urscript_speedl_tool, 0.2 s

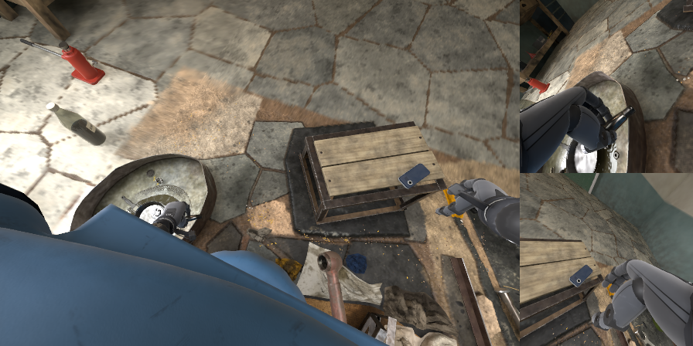R 474 516 119, 0 100 0, 76 0 65, 50, tips 17 13 124, 27 80 125, 6 80 124, -13 41 66. L -280 791 123, -3 99 -12, 9 -11 -99, 17, tips 18 -30 123, 25 -63 124, 6 -63 124, -14 -43 56. Camera 964, 0 93 36, 100 0 0

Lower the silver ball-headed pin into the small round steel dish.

speedl(in_tool([0.000, 0.000, 0.000, 0.00, 0.00, 0.00]), a=5) # right
rq_move(122) # right
set_thumb([0.000, 0.000, 0.000]) # right
set_index([0.000, 0.000, 0.000]) # right
set_middle([0.000, 0.000, 0.000]) # right
set_ring([0.000, 0.000, 0.000]) # right
speedl(in_tool([-0.172, -0.004, 0.000, 0.02, -0.02, -0.48]), a=5) # left
rq_move(249) # left
set_thumb([0.000, 0.000, 0.000]) # left
set_index([0.000, 0.000, 0.000]) # left
set_middle([0.000, 0.000, 0.000]) # left
set_ring([0.000, 0.000, 0.000]) # left
